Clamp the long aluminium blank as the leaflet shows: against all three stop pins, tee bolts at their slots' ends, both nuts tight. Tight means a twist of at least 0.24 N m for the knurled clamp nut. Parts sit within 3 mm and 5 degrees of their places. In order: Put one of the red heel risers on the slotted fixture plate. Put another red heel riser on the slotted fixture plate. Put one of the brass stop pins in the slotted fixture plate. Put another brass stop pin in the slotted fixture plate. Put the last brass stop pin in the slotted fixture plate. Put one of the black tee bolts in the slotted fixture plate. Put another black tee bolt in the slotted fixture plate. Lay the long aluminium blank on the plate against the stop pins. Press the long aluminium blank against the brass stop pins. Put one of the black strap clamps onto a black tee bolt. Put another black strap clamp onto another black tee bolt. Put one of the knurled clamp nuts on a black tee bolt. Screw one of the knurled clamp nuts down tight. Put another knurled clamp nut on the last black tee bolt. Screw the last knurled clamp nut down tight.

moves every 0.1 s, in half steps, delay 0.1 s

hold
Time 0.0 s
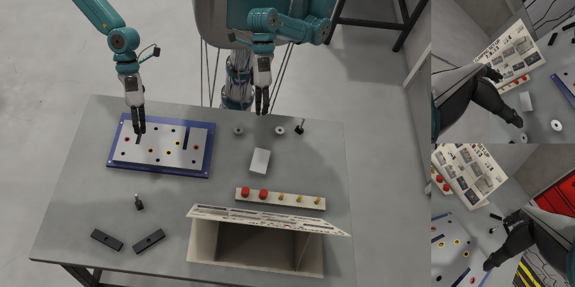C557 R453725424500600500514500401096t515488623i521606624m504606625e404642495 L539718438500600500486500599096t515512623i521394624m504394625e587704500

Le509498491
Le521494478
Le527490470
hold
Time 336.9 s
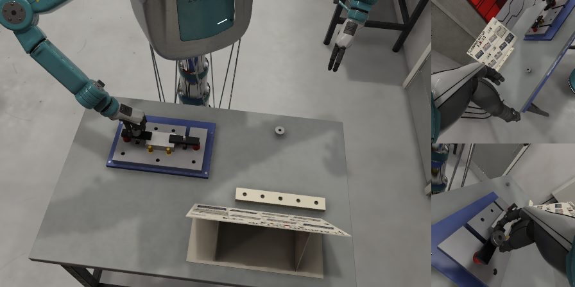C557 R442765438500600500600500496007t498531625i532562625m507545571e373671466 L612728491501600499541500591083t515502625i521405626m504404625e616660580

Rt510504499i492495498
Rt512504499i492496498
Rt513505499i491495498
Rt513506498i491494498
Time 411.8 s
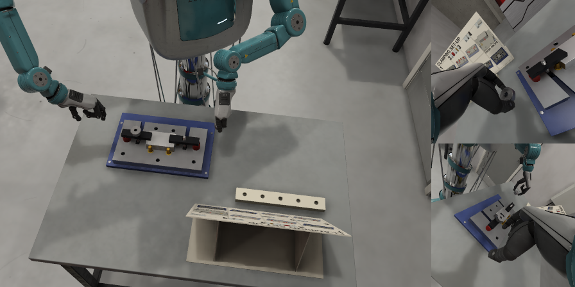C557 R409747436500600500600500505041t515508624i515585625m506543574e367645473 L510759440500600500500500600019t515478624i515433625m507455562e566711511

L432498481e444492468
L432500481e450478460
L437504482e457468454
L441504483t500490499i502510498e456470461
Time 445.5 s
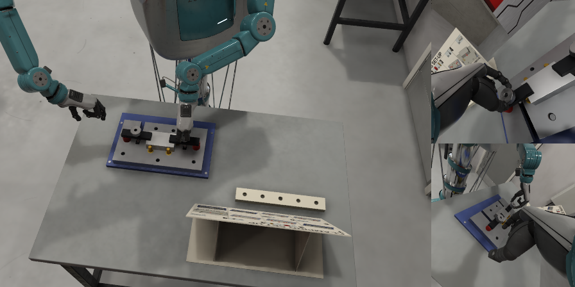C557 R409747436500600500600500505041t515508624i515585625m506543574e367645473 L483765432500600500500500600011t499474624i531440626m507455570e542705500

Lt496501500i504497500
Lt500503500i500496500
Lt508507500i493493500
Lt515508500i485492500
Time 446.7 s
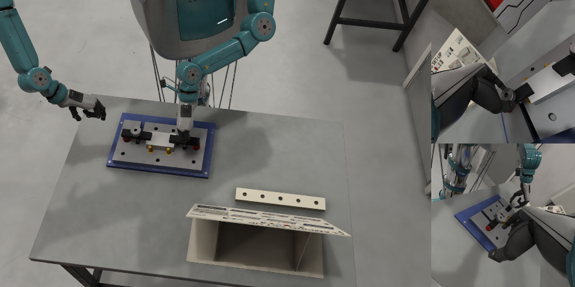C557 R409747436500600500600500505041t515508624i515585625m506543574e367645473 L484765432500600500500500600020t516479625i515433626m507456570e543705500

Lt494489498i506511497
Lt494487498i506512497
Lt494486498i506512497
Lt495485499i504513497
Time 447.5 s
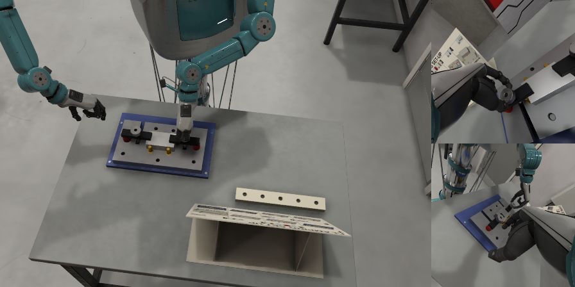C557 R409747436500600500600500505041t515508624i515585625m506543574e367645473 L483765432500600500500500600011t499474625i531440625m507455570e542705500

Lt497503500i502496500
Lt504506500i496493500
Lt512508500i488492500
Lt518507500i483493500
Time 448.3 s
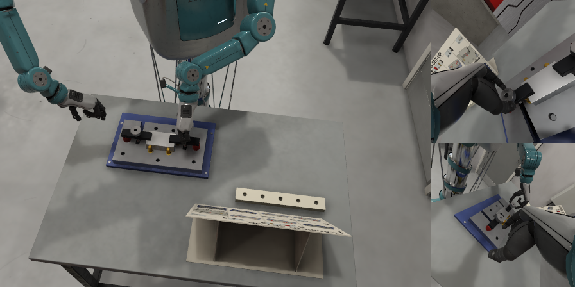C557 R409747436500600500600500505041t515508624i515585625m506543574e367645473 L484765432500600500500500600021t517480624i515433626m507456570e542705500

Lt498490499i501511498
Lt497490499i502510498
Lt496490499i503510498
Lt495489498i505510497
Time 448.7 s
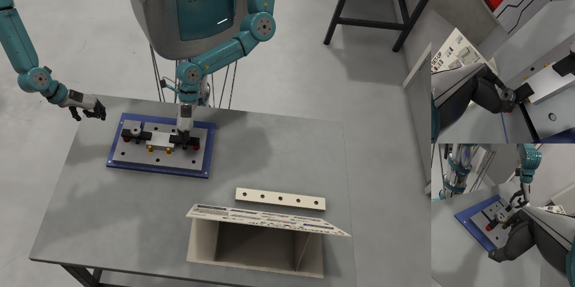C557 R409747436500600500600500505041t515508624i515585625m506543574e367645473 L484765432500600500500500600019t514479625i516434626m507455570e542705500

Lt494488498i506511497
Lt494487498i506512497
Lt495486499i505512498
Lt497485499i503513498
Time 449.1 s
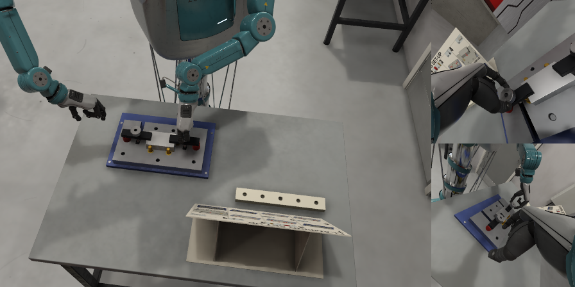C557 R409747436500600500600500505041t515508624i515585625m506543574e367645473 L484765432500600500500500600016t505477625i526437626m507455570e542705500

Lt499486499i501512497
Lt496497500i503502500
Lt496500500i504499500
Lt496502500i503497500
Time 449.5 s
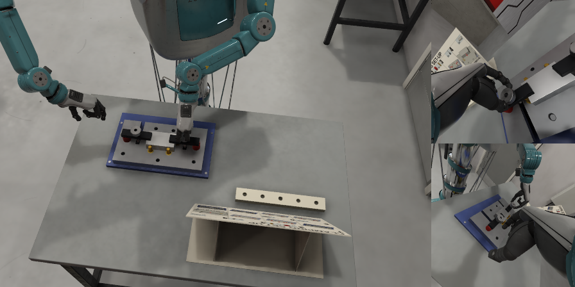C557 R409747436500600500600500505041t515508624i515585625m506543574e367645473 L484765432500600500500500600012t498474625i532439626m507455570e542705500

Lt501504500i499495500
Lt509507500i491492500
Lt517508500i485492500
Lt517506500i484495500
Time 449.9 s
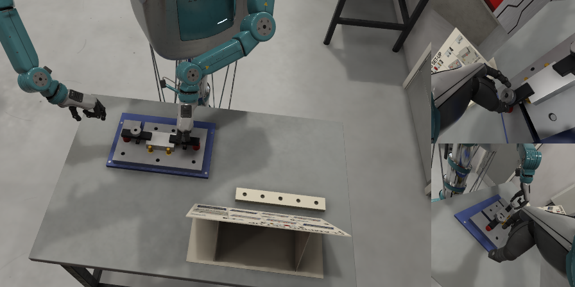C557 R409747436500600500600500505041t515508624i515585625m506543574e367645473 L484765432500600500500500600024t509482625i521430626m507455570e542705500

Lt511500499i490501499
Lt505493499i497507499
Lt502489498i501512498
Lt499489498i502511498
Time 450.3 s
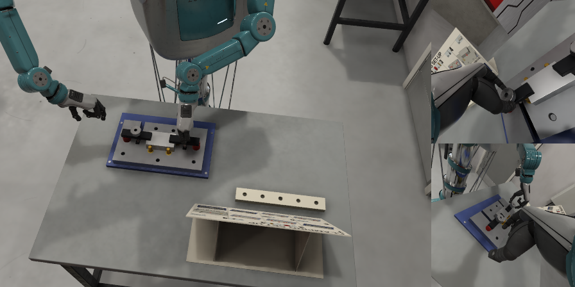C557 R409747436500600500600500505041t515508624i515585625m506543574e367645473 L484765432500600500500500600020t517479624i515433626m507456570e542705500

Lt498490499
Lt497490499i503510498
Lt495489499i504510498
Lt494488498i505511497
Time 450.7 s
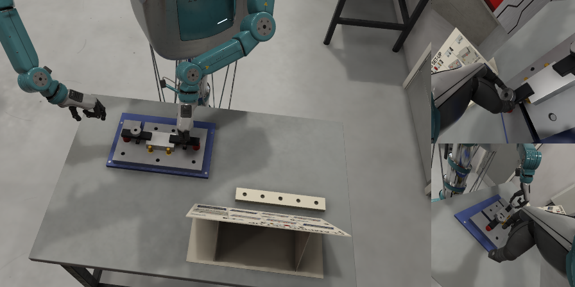C557 R409747436500600500600500505041t515508624i515585625m506543574e367645473 L484765432500600500500500600019t512479625i519434626m507455570e542705500

Lt494487498i505512497
Lt495486498i505512497
Lt496486499i504513498
Lt498486499
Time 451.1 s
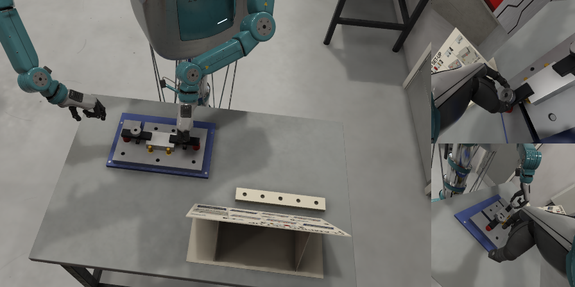C557 R409747436500600500600500505041t515508624i515585625m506543574e367645473 L483765432500600500500500600013t502475625i528438626m507455570e542705500

Lt496496500i504503500
Lt496499500i504500500
Lt495501500i504498500
Lt499503500i502496500
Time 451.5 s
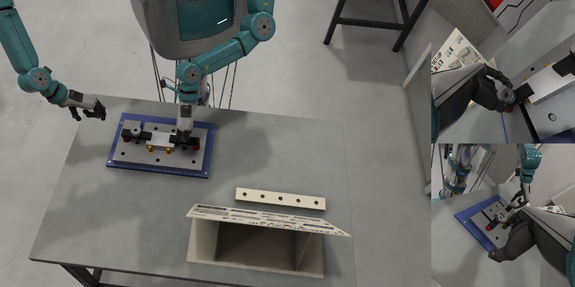C557 R409747436500600500600500505041t515508624i515585625m506543574e367645473 L484765432500600500500500600013t496475625i533438626m507455570e542705500

Lt506506500i495493500
Lt515508500i487492500
Lt518507500i483494500
Lt514503499i487498499
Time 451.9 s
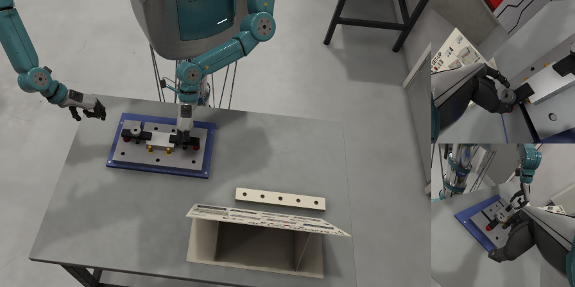C557 R409747436500600500600500505041t515508624i515585625m506543574e367645473 L484765432500600500500500600024t510482625i521430626m507455570e542705500

Lt507496499i494504499
Lt502490499i499510499
Lt501488499i501512499
Lt498490499i501511498
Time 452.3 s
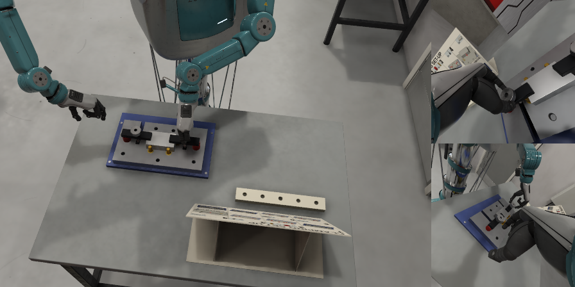C557 R409747436500600500600500505041t515508624i515585625m506543574e367645473 L484765432500600500500500600020t516479625i515433626m507456570e542705500

Lt497490498i502510497
Lt496489498i504510497
Lt495488498i506510497
Lt494487498i506511497
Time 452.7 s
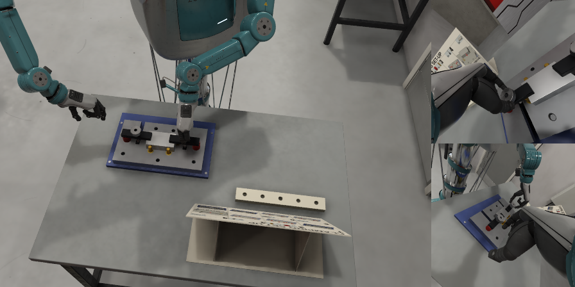C557 R409747436500600500600500505041t515508624i515585625m506543574e367645473 L484765432500600500500500600019t511479624i520434626m507455570e542705500

Lt494486499i505512498
Lt495485499i504513498
Lt497485499i503513497
Lt499485499i500512497
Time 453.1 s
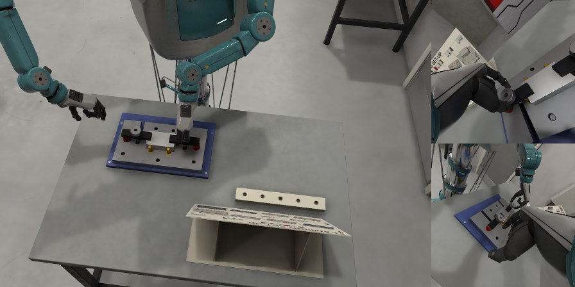C557 R409747436500600500600500505041t515508624i515585625m506543574e367645473 L483765432500600500500500600013t502475625i529438626m507455570e542705500

Lt496497500i503501500
Lt496501500i504498500
Lt497502500i503497500
Lt503505500i498495500
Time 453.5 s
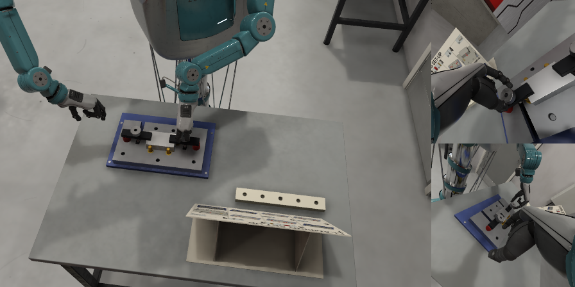C557 R409747436500600500600500505041t515508624i515585625m506543574e367645473 L484765432500600500500500600013t497475625i533438626m507455570e542705500

Lt511507500i490492500
Lt517508500i484493500
Lt516505499i485495499
Lt510499499i492502499
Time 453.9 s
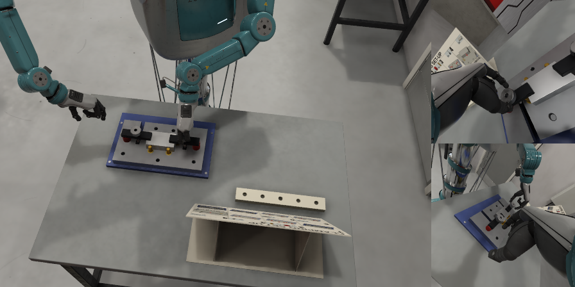C557 R409747436500600500600500505041t515508624i515585625m506543574e367645473 L484765432500600500500500600025t513482625i518429626m507455570e542705500

Lt504492499i497508499
Lt501488499i501512499
Lt498489499i501511499
Li502510498
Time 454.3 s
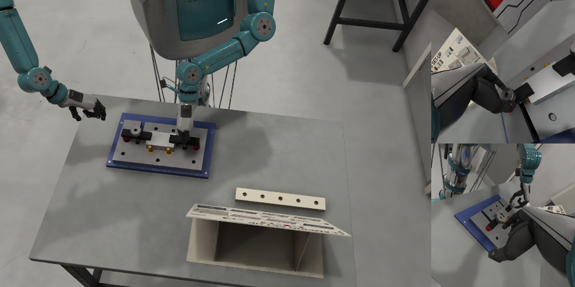C557 R409747436500600500600500505041t515508624i515585625m506543574e367645473 L484765432500600500500500600019t516479625i515434626m507455570e542705500

Lt496490498i503510497
Lt495489498i504510497
Lt494488498i506511497
Lt494487498i506511497
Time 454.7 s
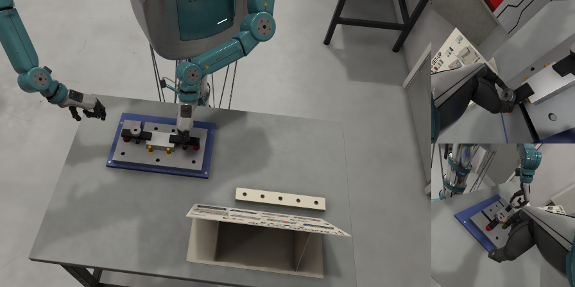C557 R409747436500600500600500505041t515508624i515585625m506543574e367645473 L484765432500600500500500600019t511479625i520434626m507455570e542705500

Lt494486499i505512498
Lt496485499i503513498
Li501513497
Lt496496500i504503500
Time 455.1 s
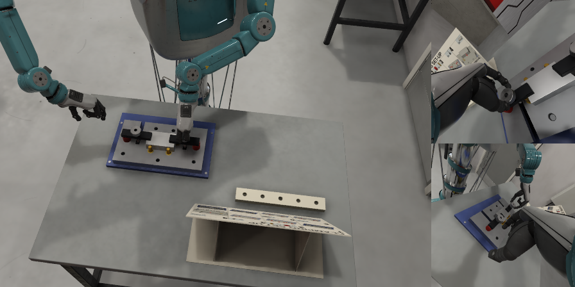C557 R409747436500600500600500505041t515508624i515585625m506543574e367645473 L483765432500600500500500600012t501474625i530439626m507455570e542705500

Lt496500500i504499500
Lt496501500i504497500
L500502500t500504500i500496500
Lt508507500i493493500
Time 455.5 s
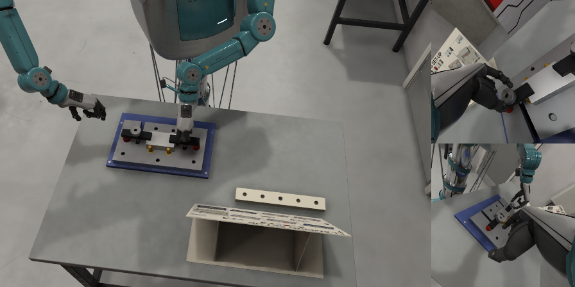C557 R409747436500600500600500505041t515508624i515585625m506543574e367645473 L484765432500600500500500600014t497475625i534437626m507455570e542705500

Lt515508500i485492500
Lt518506500i483494500
Lt513501499i489499499
Lt506495499i495506499
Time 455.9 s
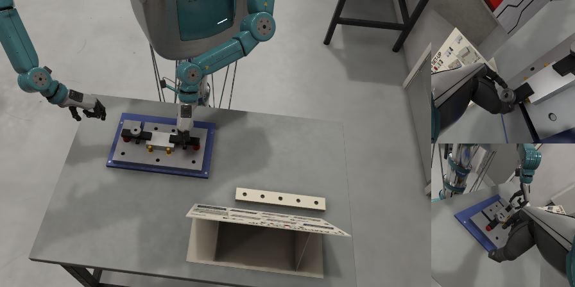C557 R409747436500600500600500505041t515508624i515585625m506543574e367645473 L484765432500600500500500600024t517482625i515430626m507455570e542705500

Lt502489498i500511498
Lt500488498i501512498
Lt498490499i502510498
Lt497490499i503510498
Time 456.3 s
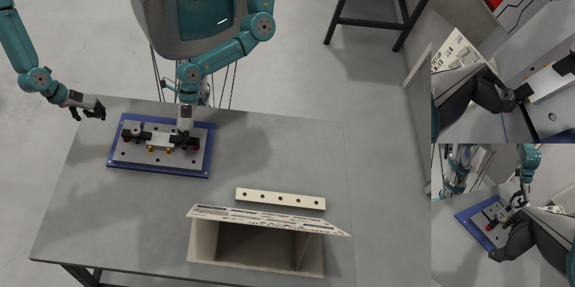C557 R409747436500600500600500505041t515508624i515585625m506543574e367645473 L484765432500600500500500600019t517479624i515434626m507456570e542705500

Lt495490499i504510498
Lt494489498i505511497
Lt494487498i506511497
Lt494486498i505512497
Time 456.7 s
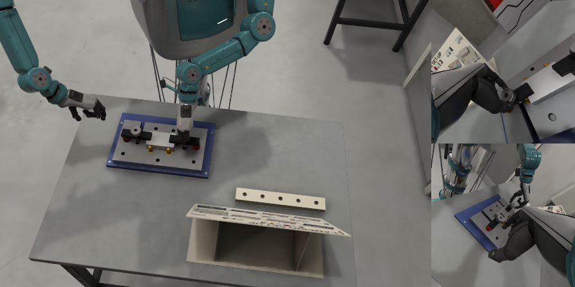C557 R409747436500600500600500505041t515508624i515585625m506543574e367645473 L484765432500600500500500600018t509478624i522435626m507455570e542705500

Lt495485499i504512498
Lt497485499i502513497
hold
Lt496498500i504501500
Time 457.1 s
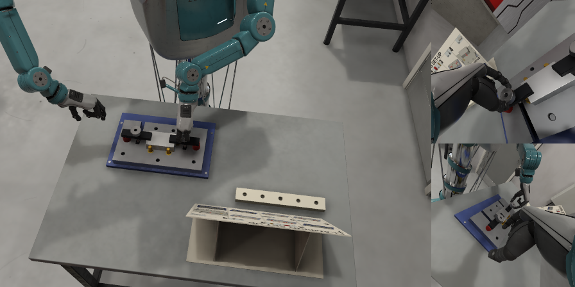C557 R409747436500600500600500505041t515508624i515585625m506543574e367645473 L483765432500600500500500600010t500473625i530440626m507455570e542705500

Lt496502500i505498500
Lt498503500i503496500
Lt504506500i496493500
Lt512508500i488492500
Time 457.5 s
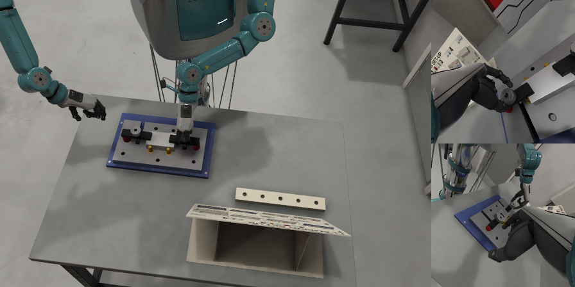C557 R409747436500600500600500505041t515508624i515585625m506543574e367645473 L484765432500600500500500600016t498476625i533436626m507455570e542705500

Lt518507500i483493500
Lt515504500i486497500
Lt509498499i493503499
Lt503491499i498509499
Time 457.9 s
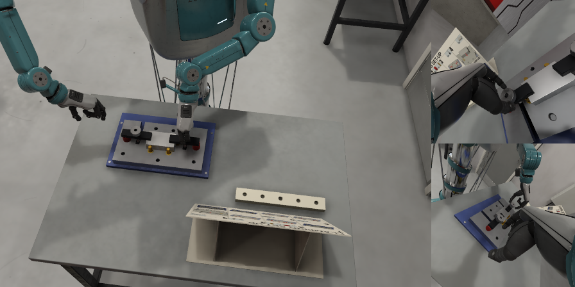C557 R409747436500600500600500505041t515508624i515585625m506543574e367645473 L484765432500600500500500600024t516482625i515430626m507456570e542705500

Lt501488498i501512498
Lt498489499i502511499
Lt497490499i502511498
Lt496489499i503510498
Lt495489498i505511497
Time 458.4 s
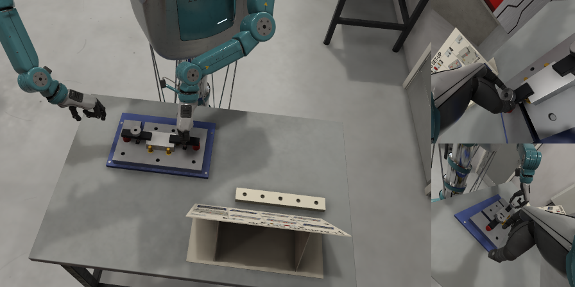C557 R409747436500600500600500505041t515508624i515585625m506543574e367645473 L484765432500600500500500600020t515480625i515434626m507456570e542705500

Lt494487498i506511497
Lt494486498i506512497
Lt495485498i505513497
Lt497485499i503513497
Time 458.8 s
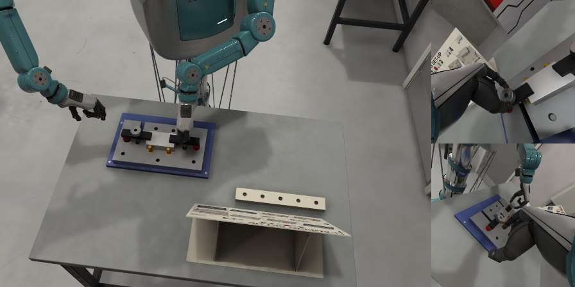C557 R409747436500600500600500505041t515508624i515585625m506543574e367645473 L484765432500600500500500600017t506477625i525436626m507455570e542705500

Lt499486499i501513497
Lt496497500i503502500
Lt496500500i504498500
Lt497502500i503497500
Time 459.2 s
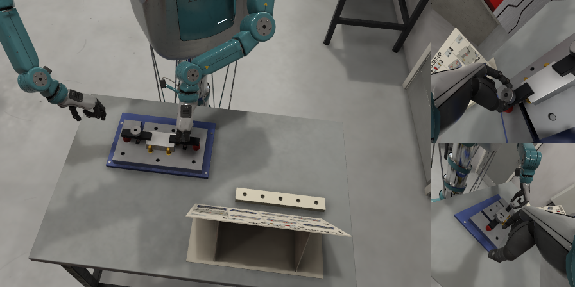C557 R409747436500600500600500505041t515508624i515585625m506543574e367645473 L484765432500600500500500600011t499474625i532440626m507455570e542705500

Lt501504500i499495500
Lt509507500i491492500
Lt516508500i484492500
Lt517506500i484495500
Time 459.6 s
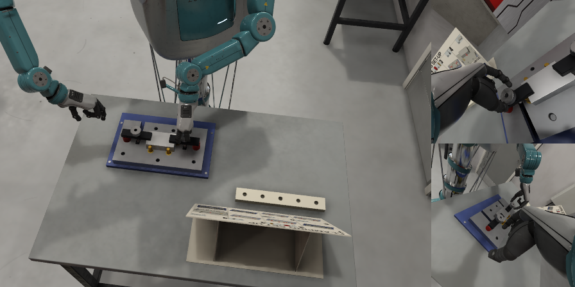C557 R409747436500600500600500505041t515508624i515585625m506543574e367645473 L484765432500600500500500600020t503479625i528432626m507455570e542705500

Lt511501500i490501500
Lt505494499i496507499
Lt502488498i501512498
Lt499488498i502511498
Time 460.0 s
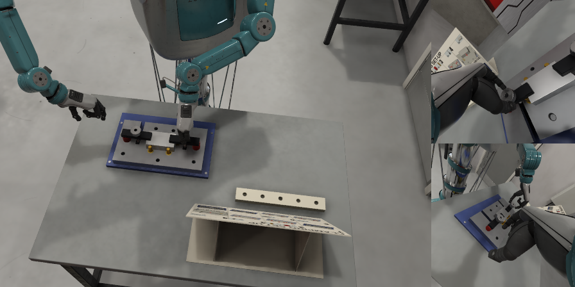C557 R409747436500600500600500505041t515508624i515585625m506543574e367645473 L484765432500600500500500600021t516480625i515433625m507456570e542705500

Lt498490498
Lt497490499i503510498
Lt496489499i504510498
Lt494488499i505511498
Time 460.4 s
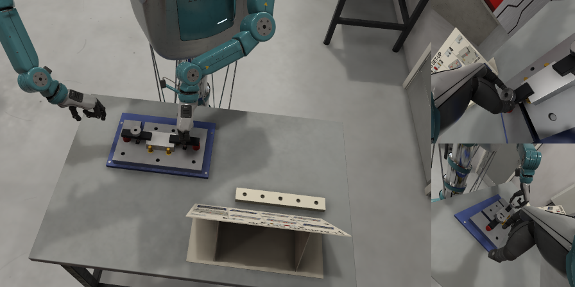C557 R409747436500600500600500505041t515508624i515585625m506543574e367645473 L484765432500600500500500600019t515479625i517434626m507455570e542705500

Lt494487498i506512497
Lt494486498i505512497
Lt496485499i504513497
Lt498485499i501513497
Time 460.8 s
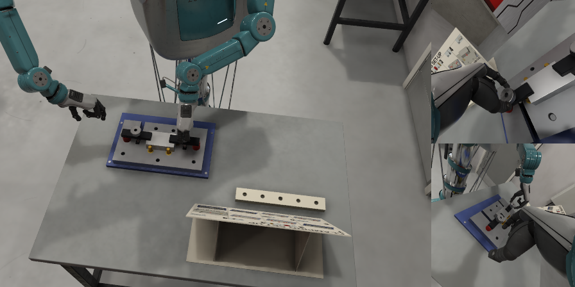C557 R409747436500600500600500505041t515508624i515585625m506543574e367645473 L484765432500600500500500600015t504476625i527436626m507455570e542705500

Lt496496500i503503500
Lt496499500i503500500
Lt496501500i504498500
Lt499503500i502496500
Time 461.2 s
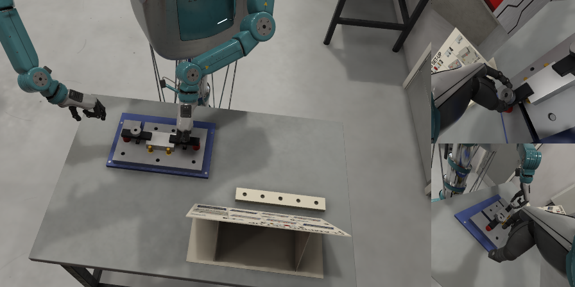C557 R409747436500600500600500505041t515508624i515585625m506543574e367645473 L484765432500600500500500600012t498474625i532439626m507455570e542705500

Lt506506500i495493500
Lt514508500i486492500
Lt518507500i483494500
Lt514503500i487498500
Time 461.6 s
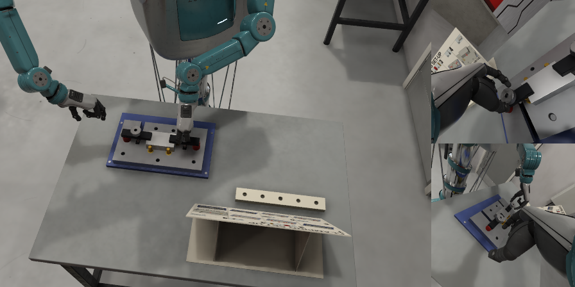C557 R409747436500600500600500505041t515508624i515585625m506543574e367645473 L484765432500600500500500600023t507481625i524431626m507455570e542705500

Lt507496499i494504499
Lt502490498i499510498
Lt500488498i501512498
Lt498490498i502510498
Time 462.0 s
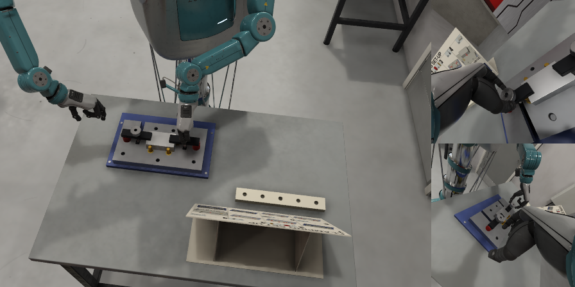C557 R409747436500600500600500505041t515508624i515585625m506543574e367645473 L484765432500600500500500600020t517479624i515433625m507456570e542705500

L500500500t497490499
Lt496490499i504510498
Lt495489499i505510498
Lt494488498i506511497
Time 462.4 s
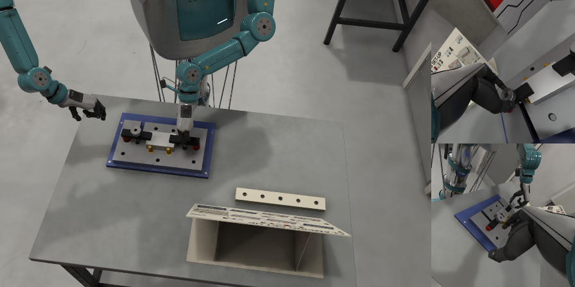C557 R409747436500600500600500505041t515508624i515585625m506543574e367645473 L484765432500600500500500600019t512479625i519434626m507455570e542705500

Lt494487498i506512497
Lt495486499i504513498
Lt496485499i502513498
hold
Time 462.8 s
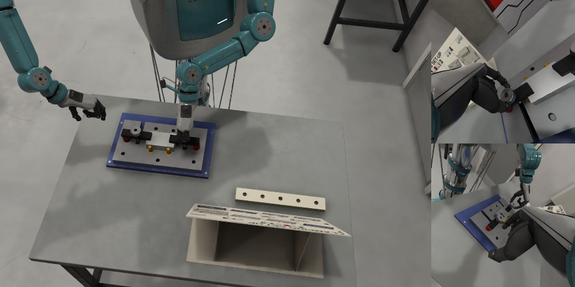C557 R409747436500600500600500505041t515508624i515585625m506543574e367645473 L483765432500600500500500600014t503476625i528438626m507455570e542705500

Lt496497500i503501500
Lt496501500i505498500
Lt497502500i504497500
Lt503505500i498494500
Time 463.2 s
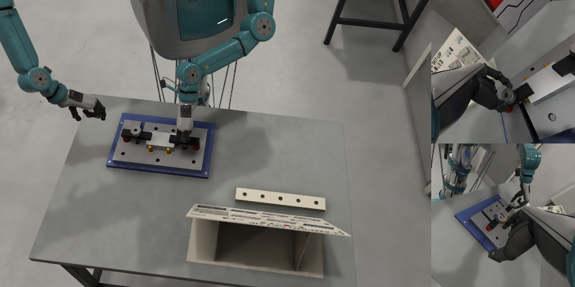C557 R409747436500600500600500505041t515508624i515585625m506543574e367645473 L484765432500600500500500600013t496475625i534438626m507455570e542705500

Lt511508500i490492500
Lt517508500i483493500
Lt516505499i485496499
Lt510499499i491502499
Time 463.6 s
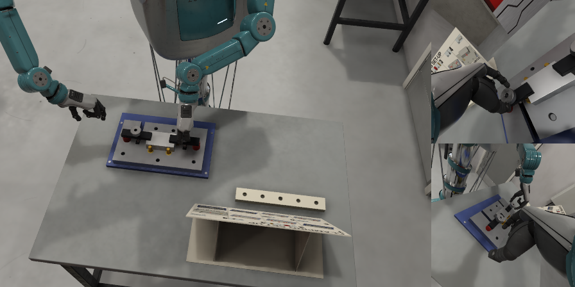C557 R409747436500600500600500505041t515508624i515585625m506543574e367645473 L484765432500600500500500600024t511482625i520430626m507455570e542705500

Lt504492499i498508499
Lt501488499i501512499
Lt498489499i501511498
Li502510498
